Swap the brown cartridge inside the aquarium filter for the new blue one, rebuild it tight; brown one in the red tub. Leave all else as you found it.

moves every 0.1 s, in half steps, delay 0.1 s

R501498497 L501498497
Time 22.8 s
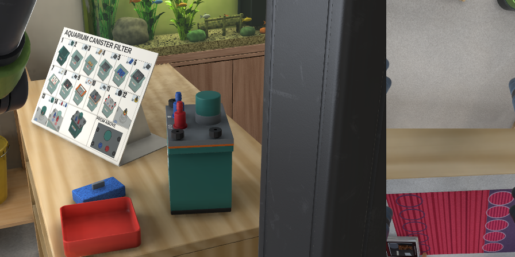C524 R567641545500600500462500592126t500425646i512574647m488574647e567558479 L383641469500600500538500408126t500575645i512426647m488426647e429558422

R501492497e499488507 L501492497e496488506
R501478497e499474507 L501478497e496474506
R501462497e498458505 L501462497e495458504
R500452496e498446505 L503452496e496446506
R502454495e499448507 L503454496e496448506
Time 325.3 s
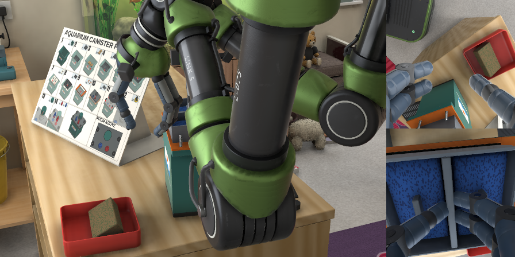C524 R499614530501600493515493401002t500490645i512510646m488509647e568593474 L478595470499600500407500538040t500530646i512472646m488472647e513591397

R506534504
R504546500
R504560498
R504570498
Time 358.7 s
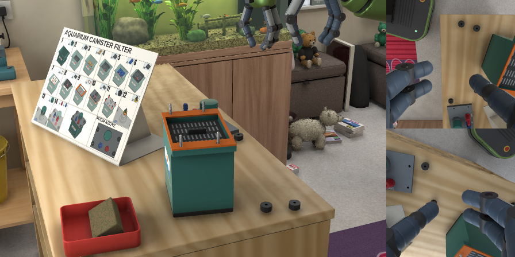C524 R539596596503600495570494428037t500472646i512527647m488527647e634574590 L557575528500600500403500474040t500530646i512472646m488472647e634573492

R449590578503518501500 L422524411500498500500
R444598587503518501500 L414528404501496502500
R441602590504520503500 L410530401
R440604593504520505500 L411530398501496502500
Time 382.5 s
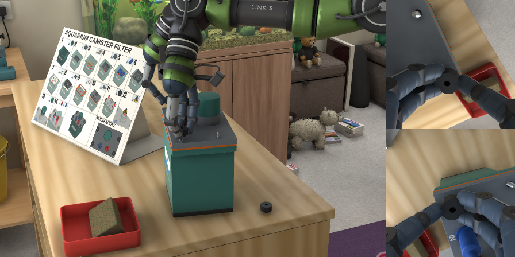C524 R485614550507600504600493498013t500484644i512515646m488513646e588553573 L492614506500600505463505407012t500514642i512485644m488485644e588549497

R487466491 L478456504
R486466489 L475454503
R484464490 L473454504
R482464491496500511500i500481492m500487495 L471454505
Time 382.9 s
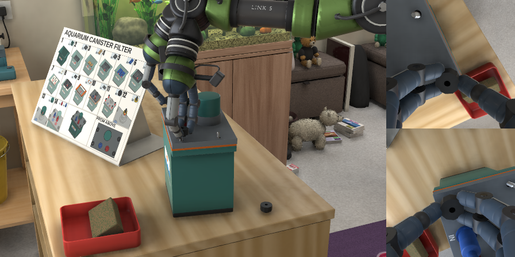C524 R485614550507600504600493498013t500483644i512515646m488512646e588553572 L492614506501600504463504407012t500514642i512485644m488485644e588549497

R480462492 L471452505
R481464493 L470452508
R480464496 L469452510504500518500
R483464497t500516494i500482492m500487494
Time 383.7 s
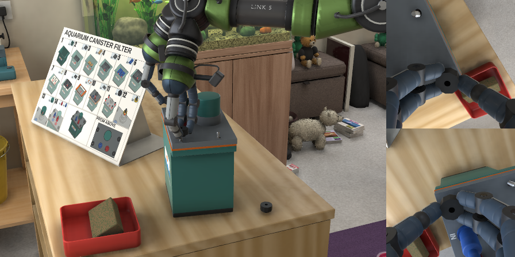C524 R484613550507600503600493498013t500483645i512515646m488512646e587553573 L492614506500600505463504407012t500514642i512485644m488485644e588549497

Lt500469483i500530483m500531482
hold
hold
hold
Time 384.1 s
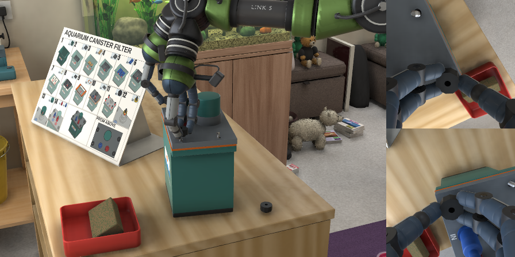C524 R485613550507600503600493498013t500483645i512515646m488512646e588553573 L492614506500600505463504407012t500515642i512486644m488486644e588549497

hold
hold
L477454507
L480454505504500513500
L483456506
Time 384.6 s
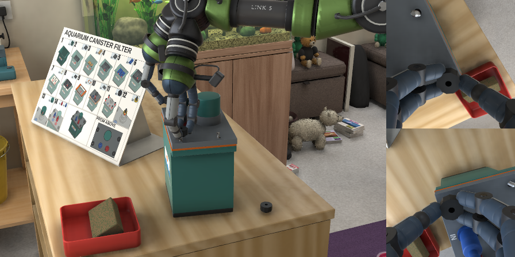C524 R485613550507600503600493498013t500483645i512515645m488512646e588553573 L492614506500600505463504407012t500515643i512486644m488486644e588549497

L482456504t500467481
L481456502
L477456502
R487466495
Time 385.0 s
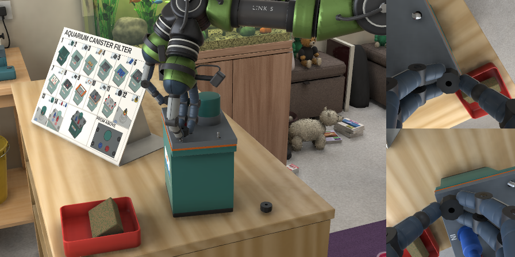C524 R485613550507600503600493498013t500483645i512515645m488512646e588553573 L493614506500600505463505407012t500516643i512486644m488486644e589550497

L472454502
L470454503
hold
L469452506503500516500
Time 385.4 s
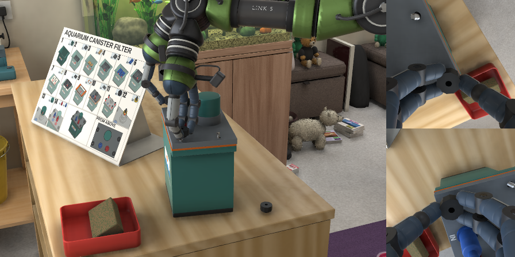C524 R485613550507600503600493498013t500483645i512515645m488512646e588553573 L492614505501600505463505407012t500516643i512486644m488486644e588549497

L469452508
L467450509
L468450511
L468450511
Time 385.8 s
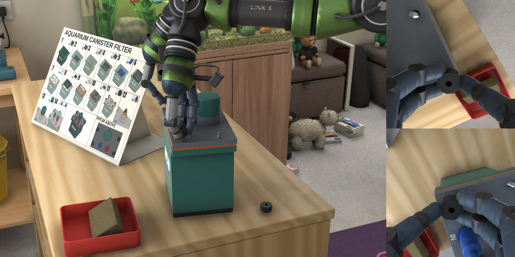C524 R485613550507600503600493498013t500483645i512515645m488512646e588553573 L492614505501600505463505407012t500516643i512486644m488486644e587548497

L470450512
hold
L473450513
L473450513
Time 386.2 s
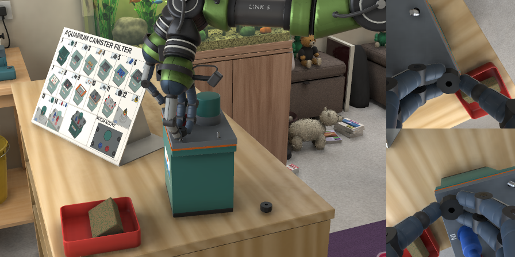C524 R485613550507600503600493498013t500483645i512515645m488512646e588553573 L492614506501600505463505407012t500516643i512486644m488487644e587548497

L475450512i500528485
L477450511
L478452509
L479452508
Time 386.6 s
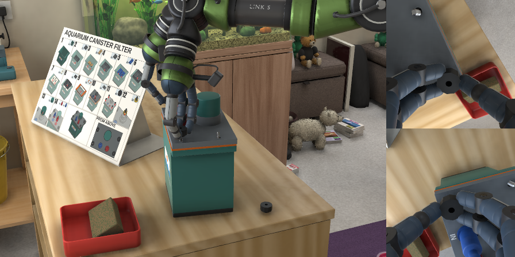C524 R485613550507600503600493498013t500483645i512515645m488512646e588553573 L492614506501600505463505407012t500516643i512486644m488487644e587548497

L480454505
L482454504
L481454502502500514500
hold
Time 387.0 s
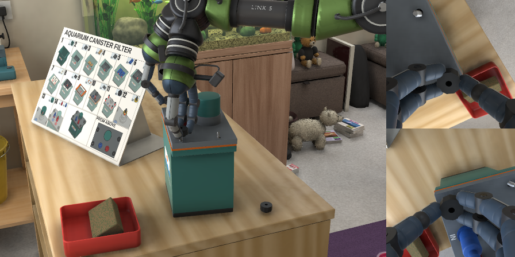C524 R485614550507600503600493498013t500483645i512515645m488512646e588553573 L492614506500600505463505407012t500516643i512486644m488486644e588549497

L475454503
L470452503
L469452504503500516500
L469452506
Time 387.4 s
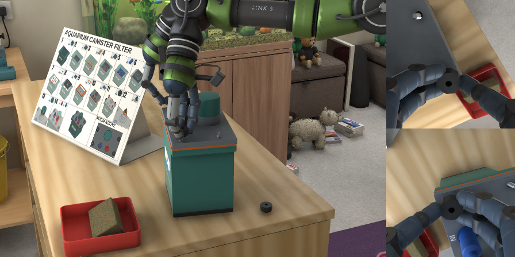C524 R485614550507600503600493498013t500483645i512515645m488512646e588553573 L492614506501600505463505407012t500516643i512486644m488486644e588549497

hold
hold
R484464494
hold
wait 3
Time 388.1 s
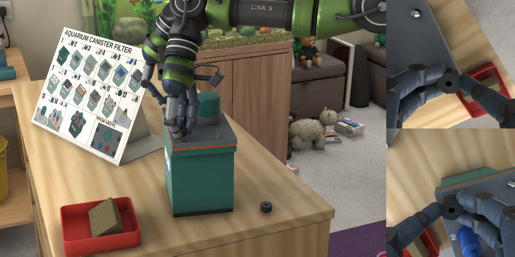C524 R485613550507600503600493498013t500483645i512515645m488512646e588553573 L492614506500600505463505407012t500516643i512486644m488487644e588549497

hold
L475454508
Lt500467480m500529484
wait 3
L474450506
hold
L473448509
L478448509
L481450507
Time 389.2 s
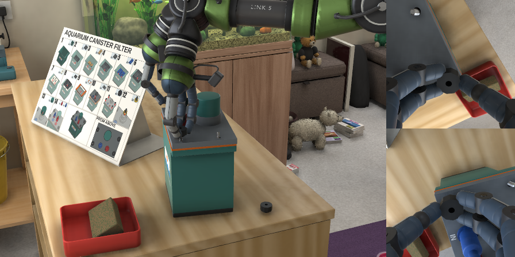C524 R485614550507600503600493498013t500483645i512515645m488512646e588553573 L491614506500600505463505407012t500516643i512486644m488486644e588549497

L481454507
Rt500517493i500483493
hold
L477456507
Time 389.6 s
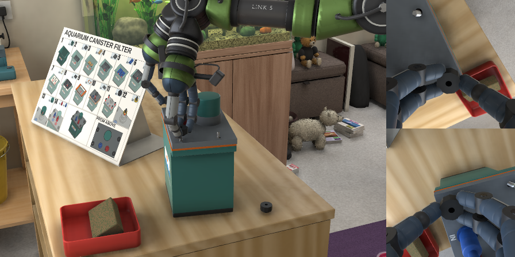C524 R485614550507600503600493498013t500483645i512515645m488512646e588553573 L492613506500600505463504407012t500516643i512486644m488486644e588549497

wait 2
L477456507
hold
L477456507
L477456507
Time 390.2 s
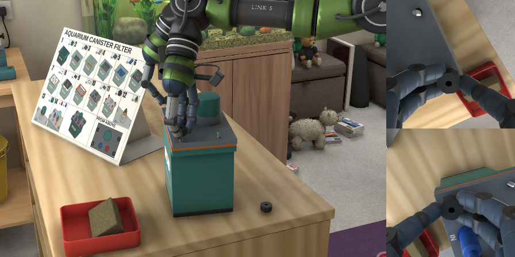C524 R485614550507600503600493498013t500483645i512515645m488512646e588553573 L492614506500600505463504407012t500516643i512486644m488486644e588549497

hold
L476456505
hold
L479456501
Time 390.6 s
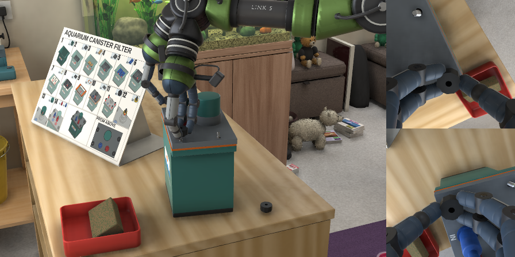C524 R485613550507600503600493498013t500483645i512515645m488512646e588553573 L492614506500600505463504407012t500516643i512486644m488486644e588549497

L479454501
L476452501
L471450500
hold
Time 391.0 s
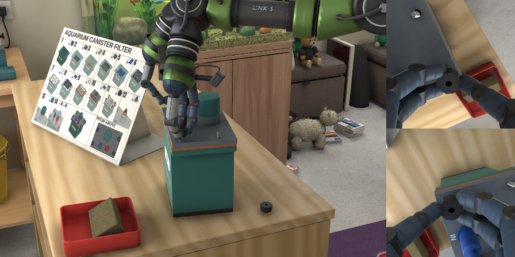C524 R485613550507600503600493498013t500483645i512515645m488512646e588553573 L492614506500600505463504407012t500516643i512486644m488486644e588549497

L474452506
hold
L478456509
hold
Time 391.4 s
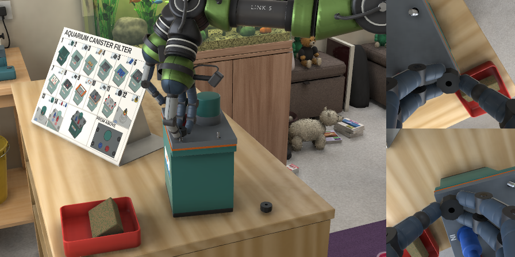C524 R485614550507600503600493498013t500483645i512515645m488512646e588553573 L492614506500600505463504407012t500516643i512486644m488486644e588549497

hold
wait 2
L475452508
L471450509
hold
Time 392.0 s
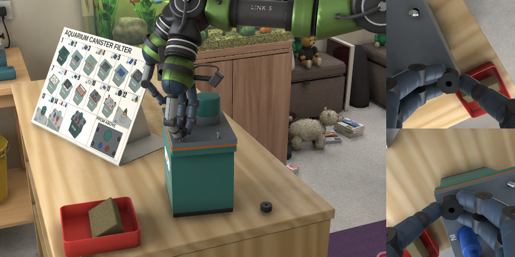C524 R485614550507600503600493498013t500483645i512515645m488512646e588553573 L492614506500600505463505407012t500516643i512486644m488486644e588549497

L474448510
L477448511
L474448510
L476448509
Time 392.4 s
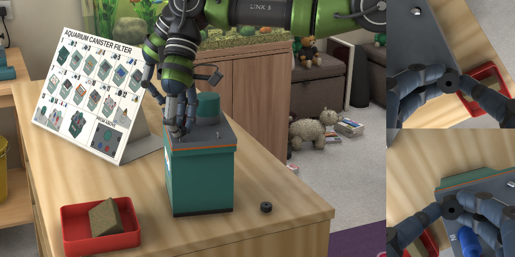C524 R485614550507600503600493498013t500483645i512515645m488512646e588553573 L491614506500600505463504407012t500516643i512486644m488486644e588549497

L477448507
hold
L477452507
Rt500518492m500489496
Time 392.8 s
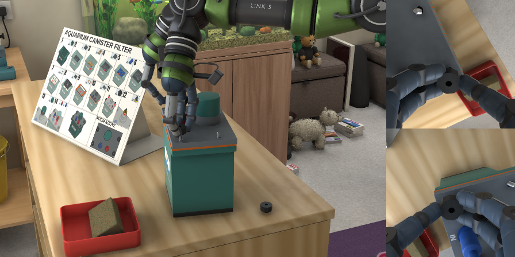C524 R485614550507600503600493498013t500483645i512515645m488512646e588553573 L491613507500600505463504407012t500516643i512486644m488486644e588549497

hold
L477454507
L477454507
hold
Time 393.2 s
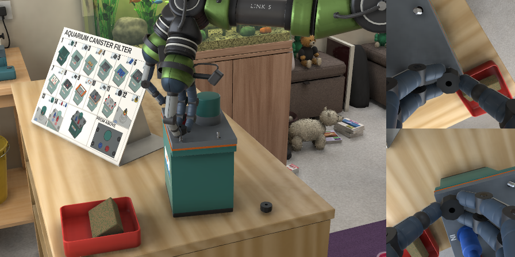C524 R485614550507600503600493498013t500483644i512515646m488513646e588553573 L492613507500600505463504407012t500516643i512486644m488486644e588549497

L475454508
R484462494 L474454506
L474454506
L474454506
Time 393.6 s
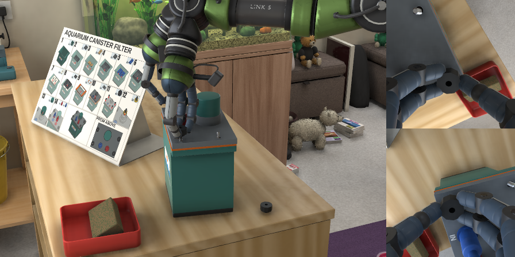C524 R485614550507600503600493498013t500483644i512515646m488513646e588553573 L492614507500600505463504407012t500516643i512486644m488486644e587548497

hold
L475452508
L475452508
L475452508
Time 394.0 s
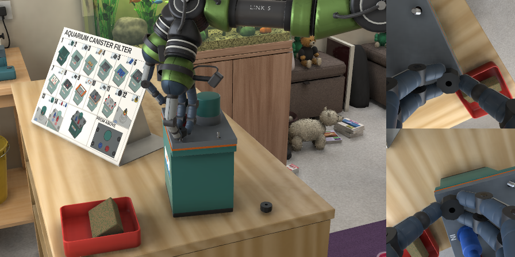C524 R485614550507600503600493498013t500483644i512515646m488513646e588553573 L492615507500600505463505407012t500516643i512486644m488486644e587548497

hold
L472452507
L472452507
L472452507
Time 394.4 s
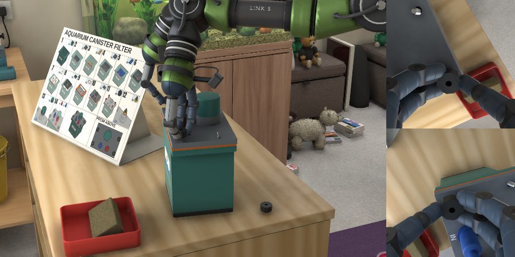C524 R485613550507600503600493498013t500483644i512515646m488513646e588553573 L492615507501600505463505407012t500516643i512486644m488486644e587548497

L472450507504500518500
Lt500466479
L472450507
hold
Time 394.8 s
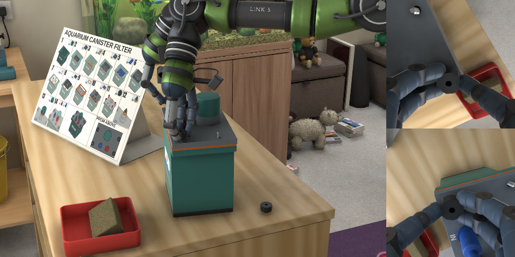C524 R485614550507600503600493498013t500483644i512515646m488513646e588553573 L492616507500600505463504407012t500516643i512486644m488486644e587548497

hold
L473450509
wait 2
L470450508
hold
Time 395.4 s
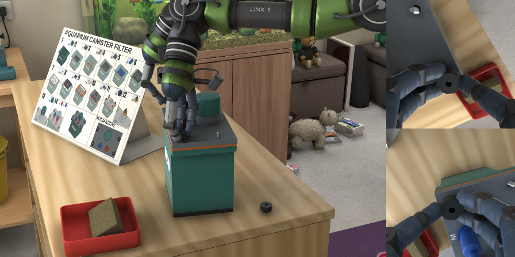C524 R484613550507600503600493498013t500483644i512515646m488513646e588553573 L491616507500600505463504407012t500515643i512486644m488486644e587548498

hold
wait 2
L470448508
L472448507
hold
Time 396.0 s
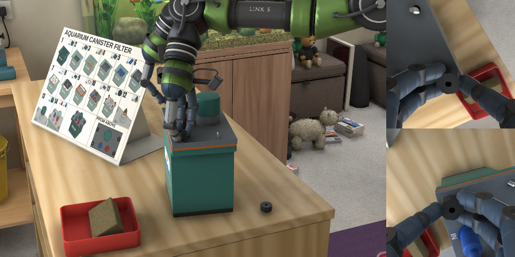C524 R484613550507600503600493498013t500483644i512515646m488513646e587553573 L491616507500600505463504407012t500515643i512486644m488486644e587548498

hold
hold
hold
L474446506
L474444506503500516500
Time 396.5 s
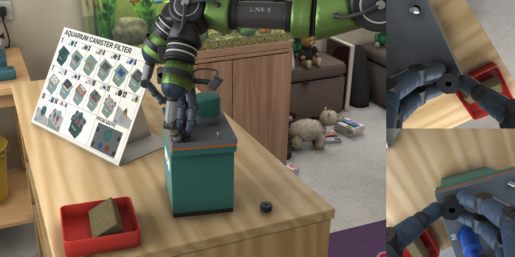C524 R484613550507600503600493498013t500483644i512515646m488513646e588553573 L491616507500600505463504407012t500515643i512486644m488486644e587548497

hold
hold
hold
hold
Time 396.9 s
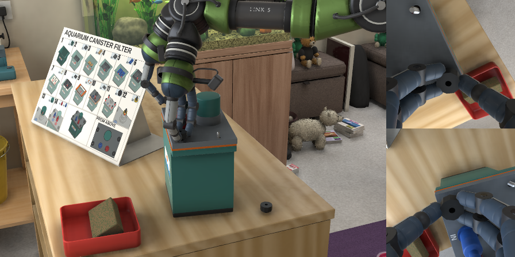C524 R484613550507600503600493498013t500483644i512515646m488513646e588553573 L491616507500600504463504407012t500515643i512486644m488486644e587548497

hold
R485462496
R487460495
R484460494
R486460494
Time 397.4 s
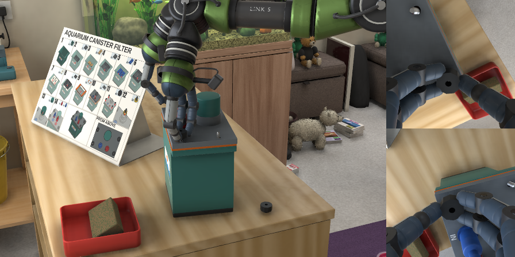C524 R485613550507600503600493498013t500483644i512515646m488513646e588553573 L492616507500600504463504407012t500515643i512486644m488486644e587548497

R485458492
R487460491
Rt500517493m500488495
R486464494
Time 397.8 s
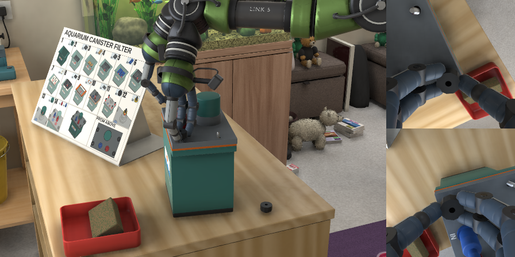C524 R485613550507600503600493498013t500483644i512515646m488513646e588553572 L492616507500600504463504407012t500515643i512486644m488486644e587548497

hold
R484466494
hold
R486466494
